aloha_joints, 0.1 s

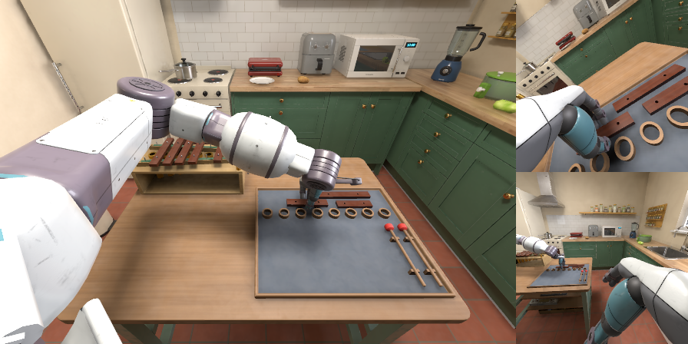R joints 14 58 64 111 117 -102 3, 402 -551 1152, -7 55 -83, 92 36 15, 119, tips 21 -13 152, 30 130 154, 6 130 155. L joints 118 51 -108 113 46 -85 111, 726 260 835, 0 0 -100, -76 -65 0, 24, tips 21 -36 153, 34 -80 155, 9 -80 154. Torso joints 406. Base. Head 40 38. Camera 213 56 1370, 60 51 -61, 65 -76 0
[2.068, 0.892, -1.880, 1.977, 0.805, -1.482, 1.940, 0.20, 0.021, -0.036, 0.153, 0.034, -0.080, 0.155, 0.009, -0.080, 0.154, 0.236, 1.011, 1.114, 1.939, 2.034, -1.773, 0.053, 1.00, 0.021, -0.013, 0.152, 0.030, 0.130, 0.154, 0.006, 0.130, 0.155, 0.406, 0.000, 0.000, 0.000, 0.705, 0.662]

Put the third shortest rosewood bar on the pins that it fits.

[2.128, 0.929, -1.874, 2.017, 0.836, -1.475, 1.864, 0.07, 0.022, -0.045, 0.151, 0.033, -0.074, 0.153, 0.009, -0.076, 0.153, 0.236, 1.010, 1.115, 1.940, 2.034, -1.774, 0.053, 1.00, 0.021, -0.013, 0.152, 0.030, 0.130, 0.154, 0.006, 0.130, 0.155, 0.407, 0.000, 0.000, 0.000, 0.705, 0.662]
